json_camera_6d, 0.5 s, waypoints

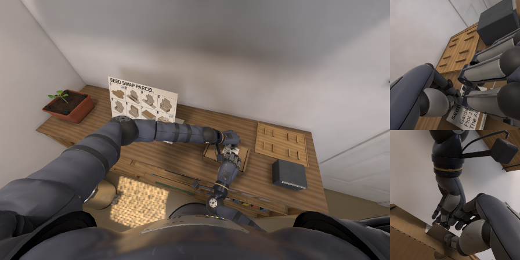R 163 132 674, 37 -35 86, 22 -86 -45, 15, tips 15 32 125, 21 62 125, 4 62 125, -12 63 122, -27 65 110. L 195 91 724, 23 48 85, -93 35 5, 0, tips 13 -57 118, 21 -43 122, 4 -52 125, -13 -51 121, -28 -53 109. Base. Head 0 56. Camera 1548, 0 -56 -83
{"right": {"position": [0.163, 0.132, 0.674], "rotation": [-0.900, -0.361, 0.244, 0.224, -0.863, -0.452], "gripper": 0.015, "thumb": [0.015, 0.032, 0.125], "index": [0.021, 0.062, 0.125], "middle": [0.004, 0.062, 0.125], "ring": [-0.012, 0.063, 0.122], "little": [-0.027, 0.065, 0.110]}, "left": {"position": [0.195, 0.091, 0.724], "rotation": [0.273, 0.803, -0.530, -0.934, 0.353, 0.055], "gripper": 0.000, "thumb": [0.013, -0.057, 0.118], "index": [0.021, -0.043, 0.122], "middle": [0.004, -0.052, 0.125], "ring": [-0.013, -0.051, 0.121], "little": [-0.028, -0.053, 0.109]}, "base": [0.000, 0.000, 0.000], "head": [0.001, 0.976]}

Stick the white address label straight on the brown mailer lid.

{"right": {"position": [0.160, 0.138, 0.670], "rotation": [-0.900, -0.363, 0.241, 0.224, -0.860, -0.459], "gripper": 0.015, "thumb": [0.015, 0.032, 0.125], "index": [0.021, 0.062, 0.125], "middle": [0.004, 0.062, 0.126], "ring": [-0.012, 0.063, 0.122], "little": [-0.027, 0.065, 0.110]}, "left": {"position": [0.193, 0.093, 0.729], "rotation": [0.276, 0.800, -0.532, -0.935, 0.352, 0.045], "gripper": 0.000, "thumb": [0.020, -0.079, 0.103], "index": [0.019, -0.030, 0.114], "middle": [0.005, -0.039, 0.119], "ring": [-0.013, -0.051, 0.121], "little": [-0.028, -0.053, 0.109]}, "base": [0.000, 0.000, 0.000], "head": [0.002, 0.976]}
